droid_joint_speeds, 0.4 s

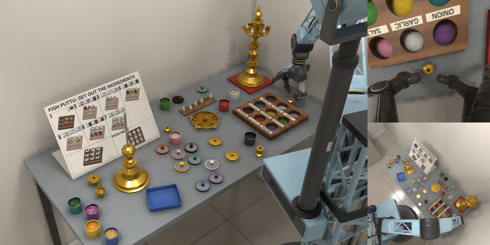R joints 21 43 4 101 -4 36 -18, 701 -206 45, -1 1 -100, 100 6 -1, 32, tips 0 -29 158, 30 124 157, 0 26 160, -30 124 157. Torso joints 458. Base. Camera -792 842 1284, 74 -25 -63, -32 -95 0

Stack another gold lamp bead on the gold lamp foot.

[-0.01, 0.09, -0.01, -0.01, -0.01, -0.08, 0.00, 0.79, 0.000, 0.000, 0.000, 0.000, 0.000, 0.000, 0.000, 0.000, 0.000, 0.000, 0.000, 0.000, 0.000, 0.000, 0.000, 0.000]
